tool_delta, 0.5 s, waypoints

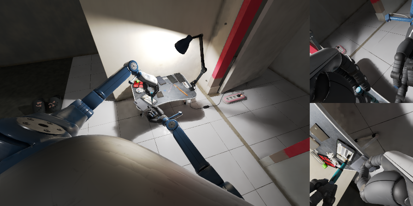R -44 751 625, -62 -38 69, -25 93 28, 0, tips 46 111 135, 41 156 173, 7 57 91, -14 54 83, -31 53 78. L -29 730 712, 5 100 -3, -100 5 -1, 5, tips 21 -55 177, 34 -80 178, 8 -81 177, -14 -61 79, -32 -60 72. Camera 1115, 0 76 65, 100 0 0

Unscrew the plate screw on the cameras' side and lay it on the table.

R500501500499500501500t500501500i500500500m500500500r500500500l500500500 L504500502502496438495t501486496i498508497m500508497r500500500l501500500
